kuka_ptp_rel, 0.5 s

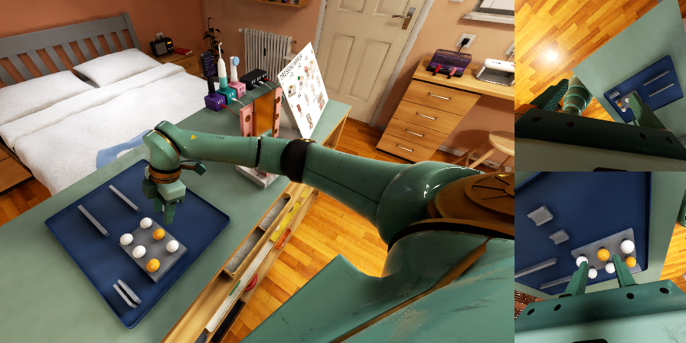R joints 63 17 -64 79 -137 99 103, 501 -20 97, -6 37 -93, -99 -15 0, 44. L joints 130 72 -96 112 -126 144 -134, 371 370 393, 1 0 -100, 87 -50 0, 110. Torso joints 381. Base. Head -36 47. Camera 116 -46 578, 55 -40 -73, -59 -81 0

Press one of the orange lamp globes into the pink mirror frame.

R: PTP_REL {A1 -1.29, A2 -2.75, A3 -0.49, A4 -3.37, A5 -0.63, A6 -2.34, A7 0.29}
L: PTP_REL {A1 -0.03, A2 0.01, A3 -0.02, A4 -0.06, A5 -0.01, A6 -0.04, A7 -0.05}
